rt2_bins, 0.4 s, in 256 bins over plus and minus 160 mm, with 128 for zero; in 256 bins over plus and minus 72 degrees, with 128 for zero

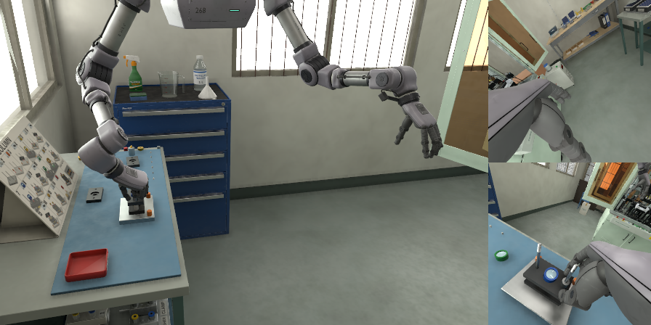R 190 -350 86, -26 1 -96, 16 99 -3, 15, tips 15 26 124, 22 67 126, 5 43 73, -11 41 64, -27 38 58. L 593 425 269, 0 0 -100, -100 0 0, 96, tips 15 12 123, 26 -105 124, 5 -106 125, -16 -106 122, -40 -102 103. Base. Camera 1296 -595 703, -79 46 -41, 49 87 3

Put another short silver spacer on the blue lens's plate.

0 128 128 186 128 128 128 216 128 128 128 128 128 128 128 128 128 128 128 128 128 128 128 128 128 128 128 128 128 0 128 128 128 128 128 128 128 128 128 128 128 128 128 128 128 128 128 128
